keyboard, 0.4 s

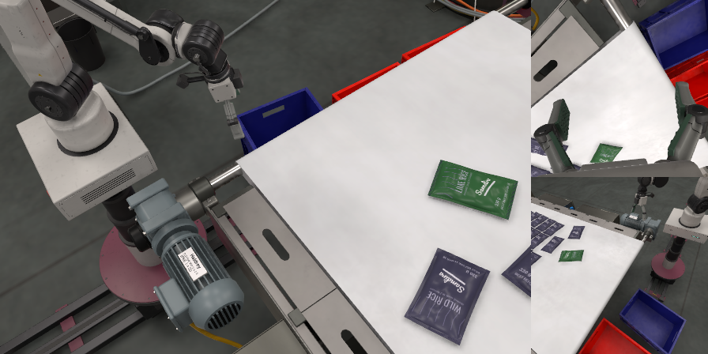R -182 909 867, 13 99 5, -9 -4 99, 126. Camera 2063, -10 80 59, 99 12 0

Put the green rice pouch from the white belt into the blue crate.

> d44 f16 s10 i5 e15 l3
